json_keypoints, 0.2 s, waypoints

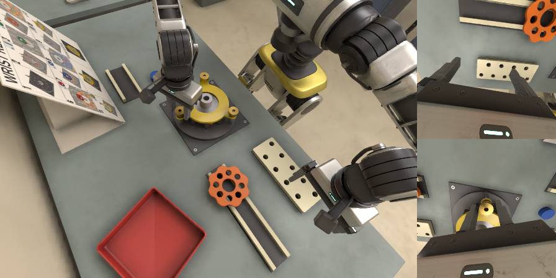R 435 71 86, 0 0 -100, 51 -86 0, 40. L 269 435 116, 0 0 -100, 0 -100 0, 110. Base. Camera 547 384 566, -27 -37 -89, -89 45 8
{"right": {"points": [434.3, 71.1, 206.4, 419.4, 96.6, 86.3, 449.7, 45.1, 86.5]}, "left": {"points": [269.3, 434.6, 235.5, 269.3, 369.6, 115.5, 269.3, 499.6, 115.5]}, "base": [0.0, 0.0, 0.000]}

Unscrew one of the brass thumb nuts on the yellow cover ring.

{"right": {"points": [434.7, 71.6, 206.4, 444.8, 99.1, 86.3, 424.1, 43.1, 86.5]}, "left": {"points": [269.4, 433.9, 235.8, 269.4, 368.9, 115.8, 269.4, 498.9, 115.8]}, "base": [-0.2, 0.0, 0.000]}
